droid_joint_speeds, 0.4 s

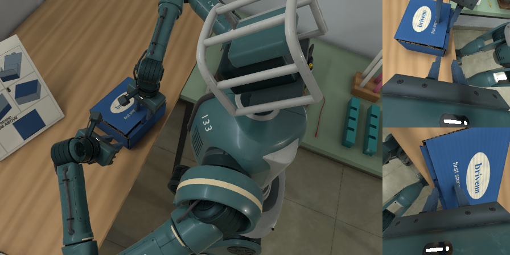R joints 102 37 -111 131 83 -75 25, 328 -117 896, 9 -3 -100, 94 -34 9, 38. L joints 52 42 -55 114 100 -76 -49, 359 41 936, -24 -67 -70, -94 33 0, 27. Torso joints 371. Base. Camera 121 518 1838, 4 -56 -83, -95 -27 13

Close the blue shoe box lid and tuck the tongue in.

[0.01, -0.02, 0.00, 0.04, -0.05, -0.03, 0.07, 0.65, 0.00, 0.00, 0.00, 0.00, 0.00, 0.00, 0.00, 0.76, 0.000, 0.000, 0.000, 0.000]
